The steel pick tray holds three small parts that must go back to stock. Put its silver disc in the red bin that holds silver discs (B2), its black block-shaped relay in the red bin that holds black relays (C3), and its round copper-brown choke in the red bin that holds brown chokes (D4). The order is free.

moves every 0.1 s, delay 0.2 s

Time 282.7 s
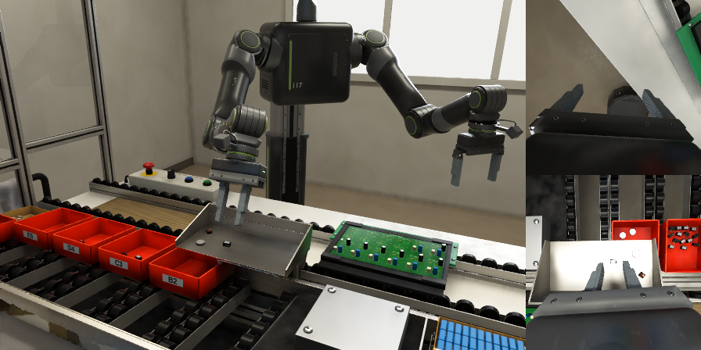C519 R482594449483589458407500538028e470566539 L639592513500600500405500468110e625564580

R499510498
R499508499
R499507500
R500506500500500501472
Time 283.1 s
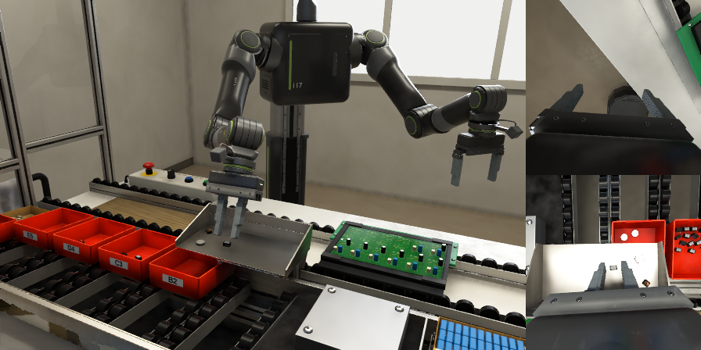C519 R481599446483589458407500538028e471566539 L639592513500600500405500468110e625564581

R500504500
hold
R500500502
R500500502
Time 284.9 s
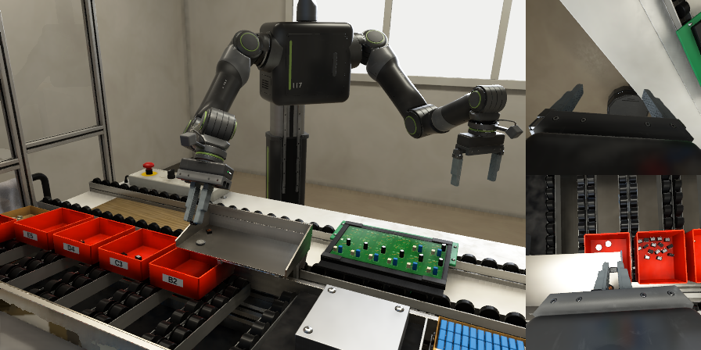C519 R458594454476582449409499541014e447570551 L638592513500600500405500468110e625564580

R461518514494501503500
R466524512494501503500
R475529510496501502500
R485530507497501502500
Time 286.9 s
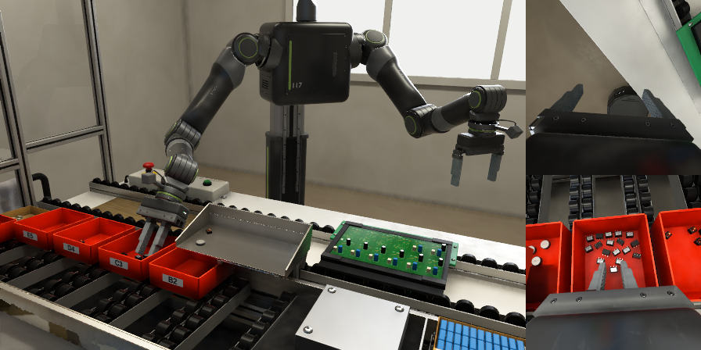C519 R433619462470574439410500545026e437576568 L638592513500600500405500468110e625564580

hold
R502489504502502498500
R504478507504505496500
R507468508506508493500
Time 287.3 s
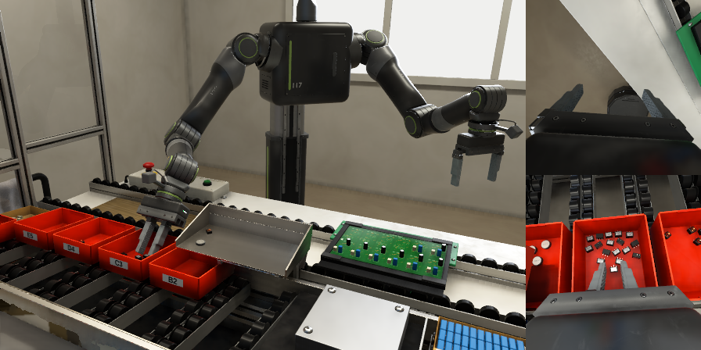C519 R434617463470575441411500546026e437575568 L638592513500600500405500468110e625564580

R511465509508511491500
R517466507510512490500
R522470505510512489494
R526475503510513489500
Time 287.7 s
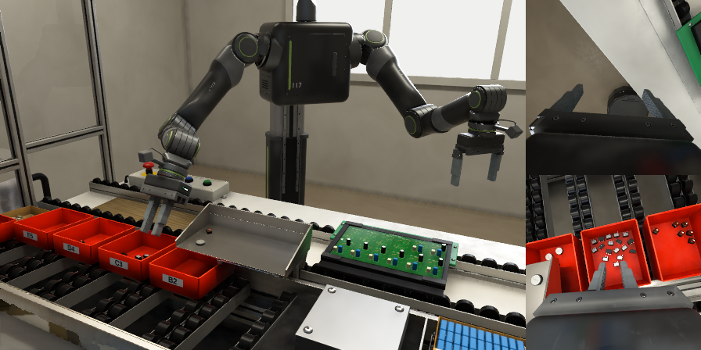C519 R438603466472584454419505559026e435569561 L638592513500600500405500468110e625564580

R529479501511513490500
R531483499511512490500
R531485499510512489500
R533486499510512489500
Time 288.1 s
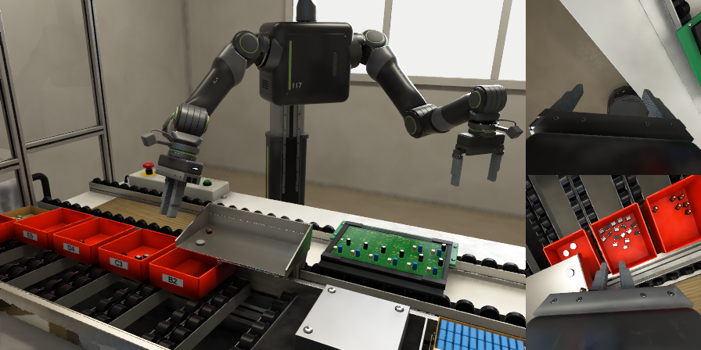C519 R450594466479594473433506574020e443564549 L639592513500600500405500468110e625564580

R534487498510512490500
R536489497510512490500
R537489496509512490500
R534490497507510492500
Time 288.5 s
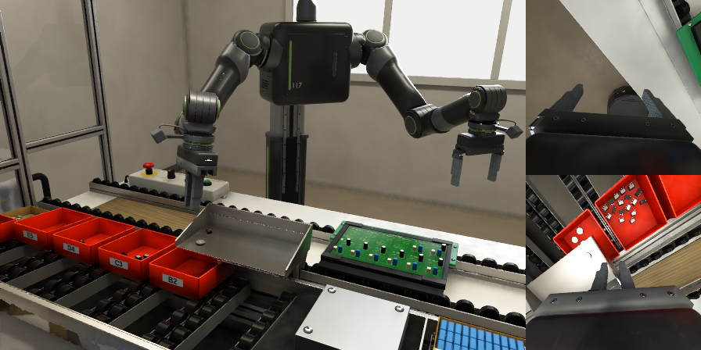C519 R463590464489599489446504584020e452559540 L638592513500600500405500468110e625564580

R528492498505507494500
R516495500503503497500
R505497501501501499500
hold
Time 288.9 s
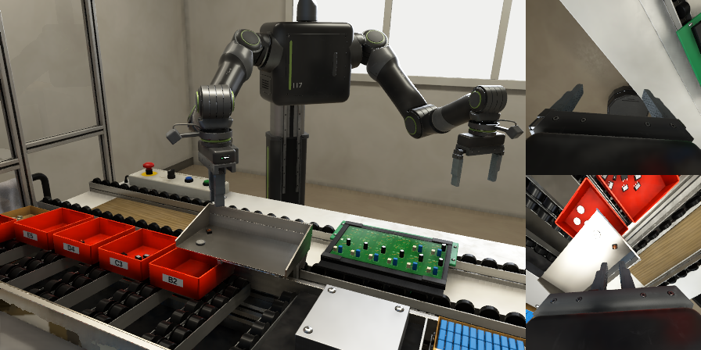C519 R477586463500600500458500591020e463553532 L639592513500600500405500468110e625564581

hold
hold
R501499502
R498503502499500501503
R494511502498500504500
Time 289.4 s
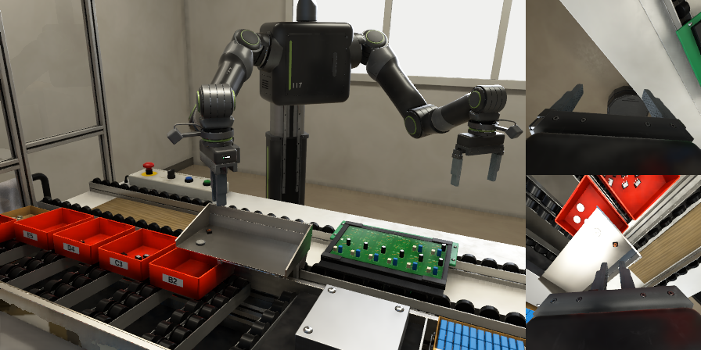C519 R477586462500600500458500591020e463553532 L638592513500600500405500468110e625564581

R491518502497500506500
R490522501497500508500
R492522501496500508500
R495520501497500507500
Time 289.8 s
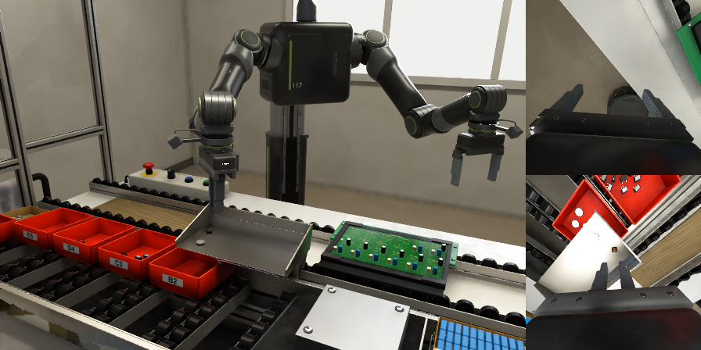C519 R474591463495600498459500591021e463556534 L639592513500600500405500468110e625564581

R497516501498500505500
R499513502
R500509502499500500492
hold
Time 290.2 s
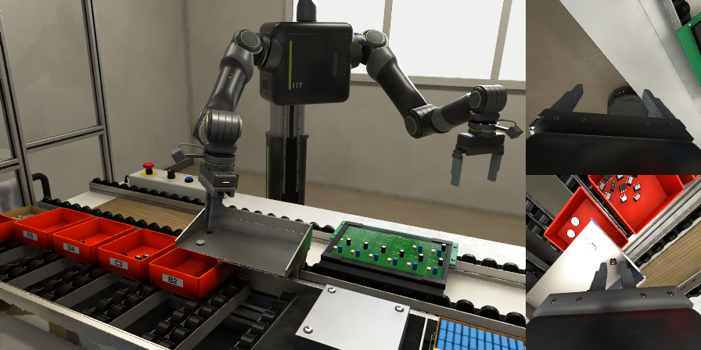C519 R471601462485599494459499591023e465562537 L639592513500600500405500468110e625564580

R500501501
R500500501500500500493
hold
R501499502500500500495
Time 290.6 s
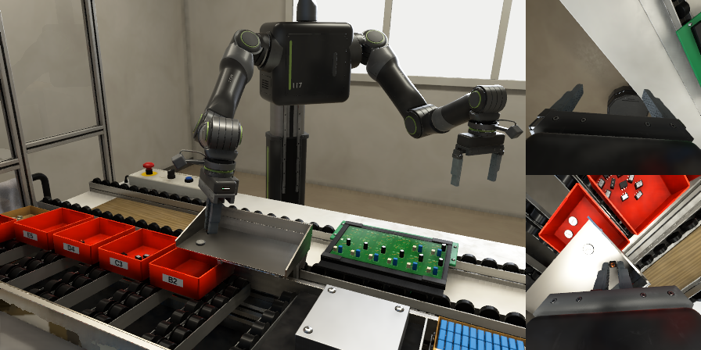C519 R471603462485599493459500591013e465562537 L639592513500600500405500468110e625564580

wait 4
R500500502
hold
hold
R501492503499499501500
R500483503498498503500
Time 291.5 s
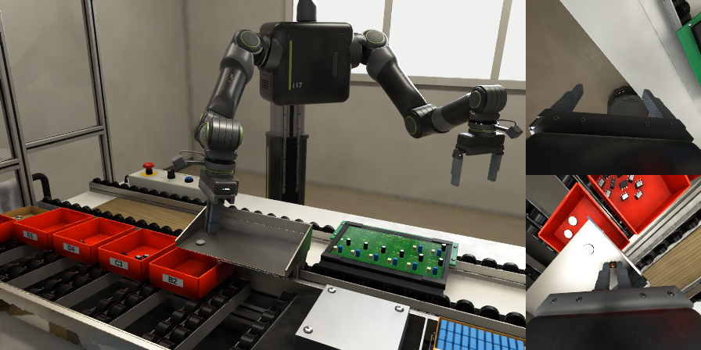C519 R471603462485599493458500591012e465562537 L639592513500600500405500468110e625564580

R497472503497496504500
R491466505496495505500
R476472509494494507500
R462483512493492508500
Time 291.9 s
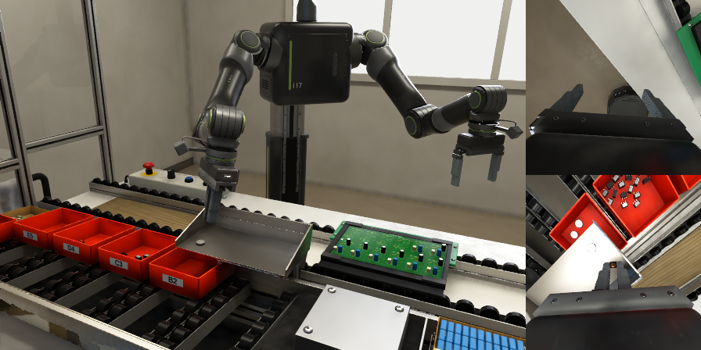C519 R469593463480597488453502588012e462562538 L639592513500600500405500468110e625564580

R455495513493491509500
R453503512493491510500
R454509512492491510500
R456512512492490510500
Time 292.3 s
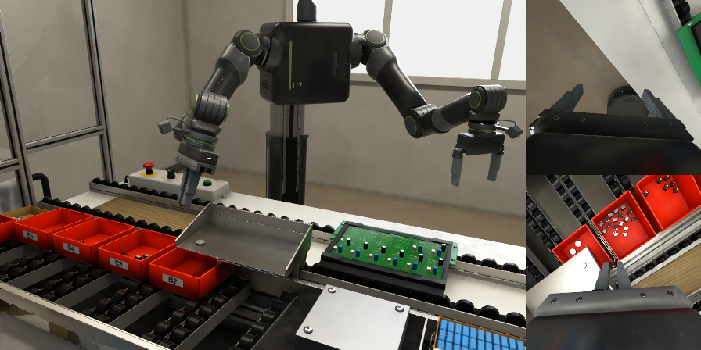C519 R453589467471593476444504582012e450564545 L638592513500600500405500468110e625564581

R457514512492490511500
R456516512491491510500
R457518511492491510500
R458519511492491509500
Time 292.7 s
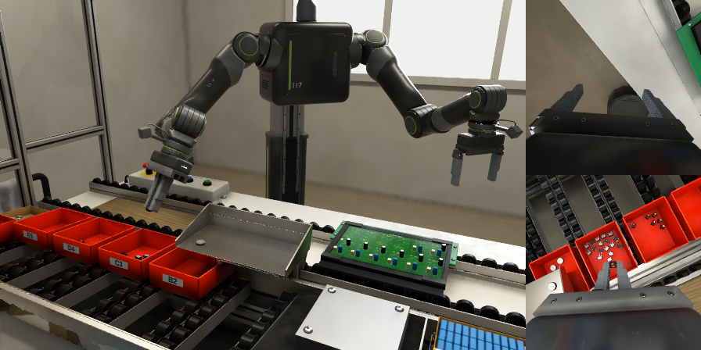C519 R431596472461582458430504572012e429566564 L639592513500600500405500468110e625564580

R459520510493492508500
R460521509494493508500
R465521508495495506500
R471520506496496504500
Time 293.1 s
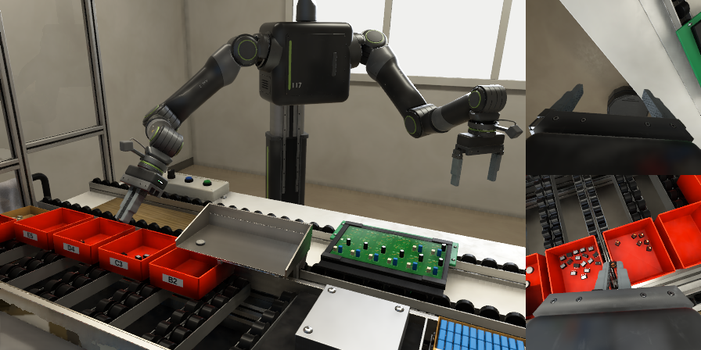C519 R413606476457572445422501562012e419564578 L638592513500600500405500468110e625564580

R478519504
R484518502
R490515500
R495511499500500500514
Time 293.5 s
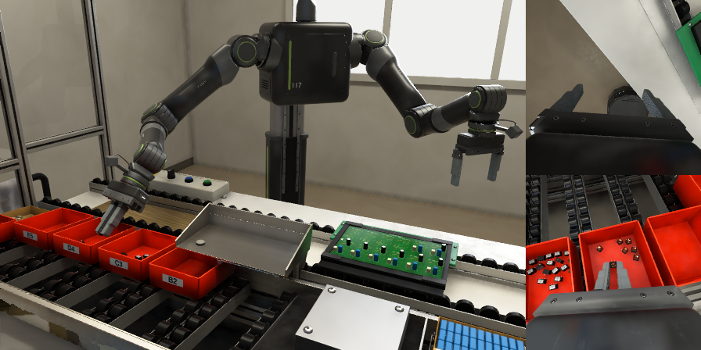C519 R402615477457569441419500559012e418565582 L638592513500600500405500468110e625564580

R499506500500500500513
hold
hold
hold
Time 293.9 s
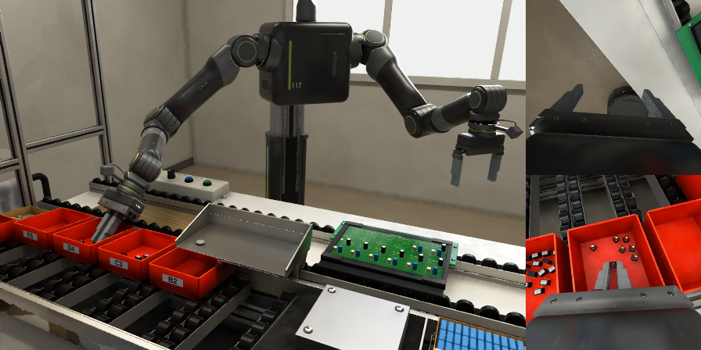C519 R401619477457569441419500559015e419567581 L639592513500600500405500468110e625564580

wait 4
R500498501
R500497500
hold
hold
hold
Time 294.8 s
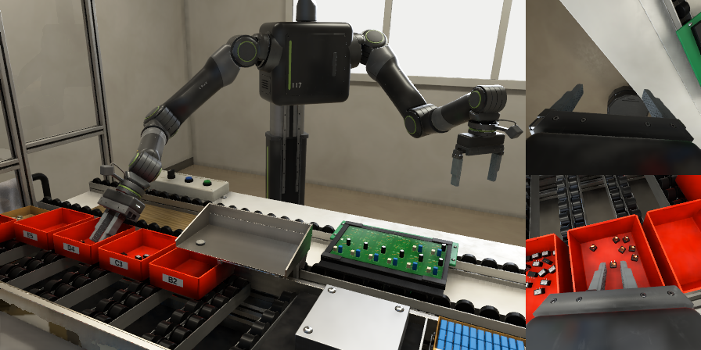C519 R400618476457569441419500559025e419566581 L638592513500600500405500468110e625564580

R503490504501499500500 L501498500498500500500
R507480505501497500500 L502496498497500499500
R516474503502495500500 L503494496495500498500
R526472501503494499500 L503492494493500498500
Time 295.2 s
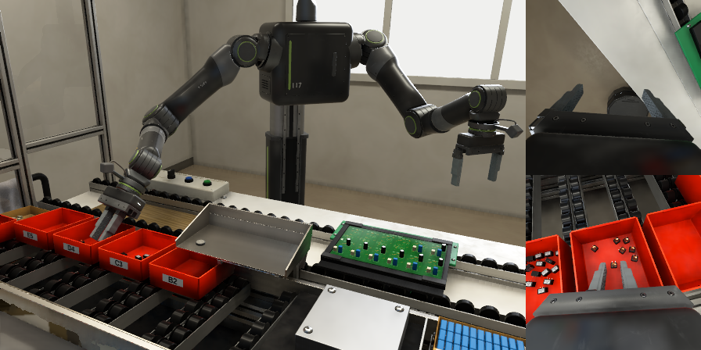C519 R402614477458569441418500558025e417564582 L639592512501600498405500468110e625564581

R535472496504492498500 L504490492492500498500
R541475492504491498504 L505488489491500497500
R544478490504490498500 L505487487489500496500
R545481489505490498500 L505486486488500496500
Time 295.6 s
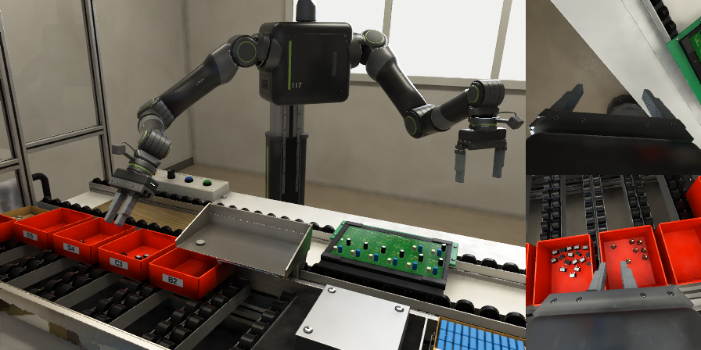C519 R416603475466573441412498548025e416561579 L640588508505599486405500468110e626565581

R545482489505490498500 L505485487488500496500
R546483488505489498500 L506484486487500496500
R546484488505489498500 L506484486487500496500
R546484488505489498500 L505485487488500496500
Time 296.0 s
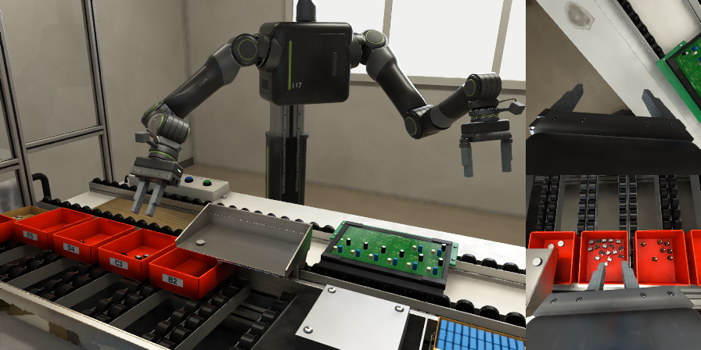C519 R436596470478578442406498533029e423564570 L642581502511594468405500468110e626565582

R546485488505490498500 L505486488489500497500
R545485488504491498500 L504487489490500497500
R541486489504492498500 L504489491491500497500
R537488491503493499500 L503491493492500498500
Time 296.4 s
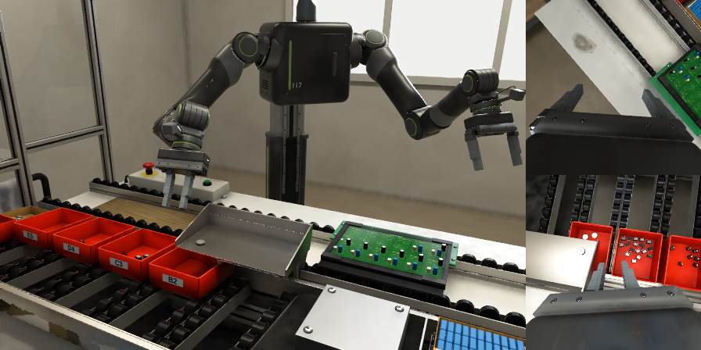C519 R456589464489583445402499518029e435567559 L645575495516587453405500468110e627566583

R531490493502495499500 L502492496494500498500
R525491495502496499500 L502494498496500499500
R515494497
hold
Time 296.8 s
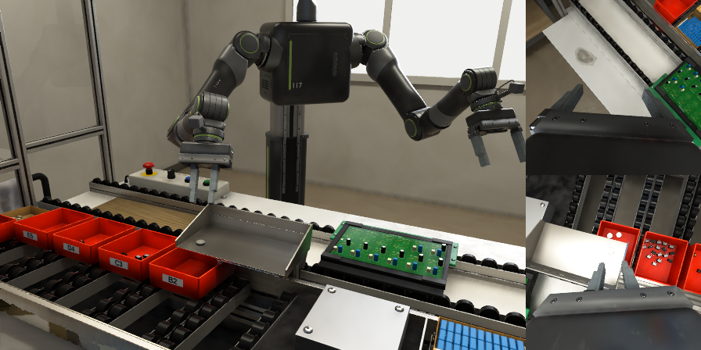C519 R468586461494585448401500510029e444568552 L645572493518582446405500468110e626567584

hold
hold
hold
hold
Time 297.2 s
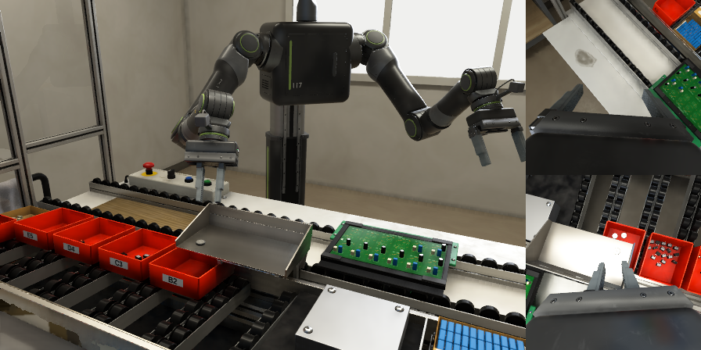C519 R471585460495586448400500509029e447568550 L645572493518582445405500468110e627567584

R500500502 L501499502
hold
hold
hold
R501498501 L501500502
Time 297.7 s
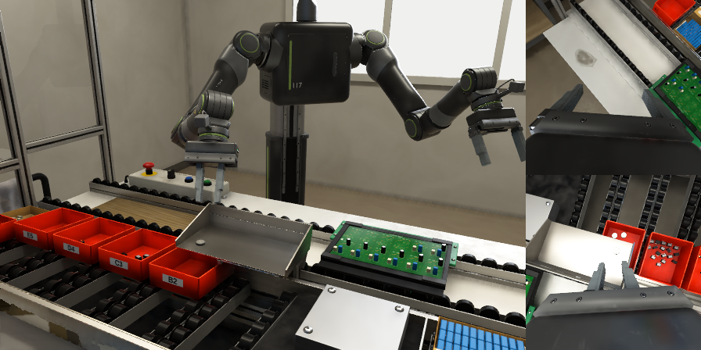C519 R471585460495586448400500509029e447568550 L646572493518582446405500468110e627567584

L501502502
Re502503496 L501505502e500504498
Re501506495 L500508502e500508497
R500498501e501506494 L500510501e500510497
Re501506493 L500511501e500511498
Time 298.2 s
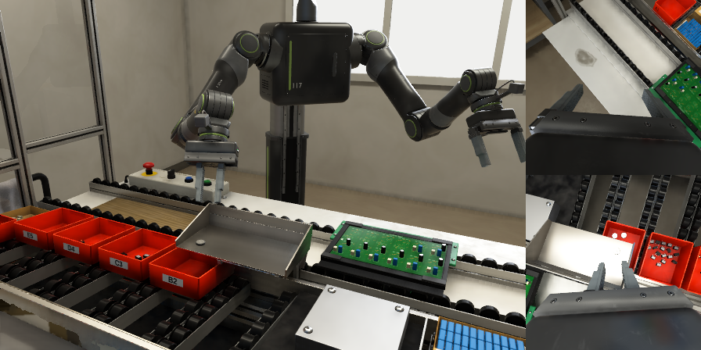C519 R471585460495585448400500509029e446569549 L646574493518582446405500468110e627569584

Re501508493 L500514501e500513498
Re501509492 L501516502e500516498
Re501510491 L501518502e500517498
Re501510491 L501519501e500518498
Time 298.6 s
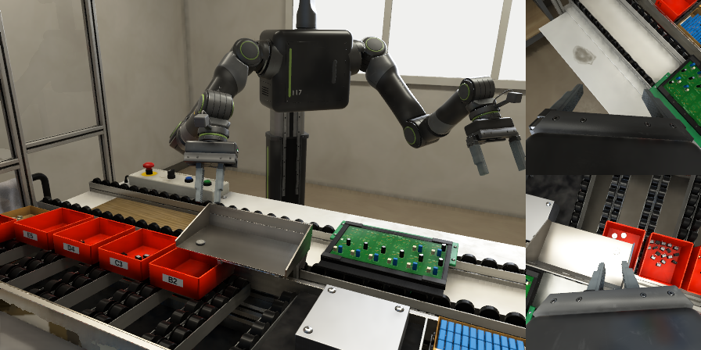C519 R471585460495585448400500509029e446571548 L645579493518582446405500468110e627574584

Re501510491 L500520501e499519498
Re502510491 L500520502e499519498
Re502510491 L501520502e500519499
Re502510491 L501520501e500519499
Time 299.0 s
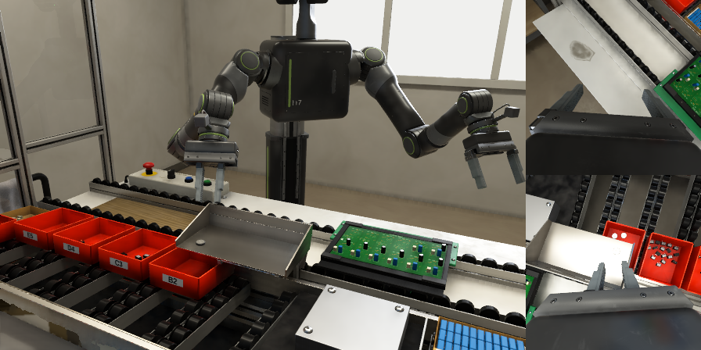C519 R471585460495585448400500509029e445577544 L646589493518582446405500468110e627585584

R501498502e503510491 L501520501e500519498
Re503510491 L500518502e500519498
Re503509491 L500516502e500517498
R500499501e503508492 L501515501e500515498
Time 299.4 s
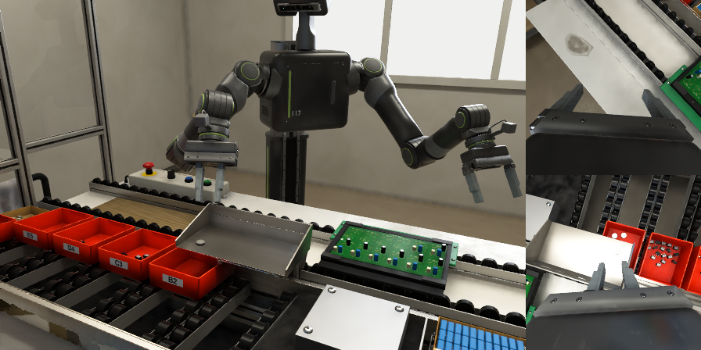C519 R471585460495585448400500509029e444581540 L646598493518582446405500468110e627594584

Re504507493 L501513501e500512498
Re504506495 L500511501e499510498
Re504505496 L500508502e499507499
L500506502e499505499
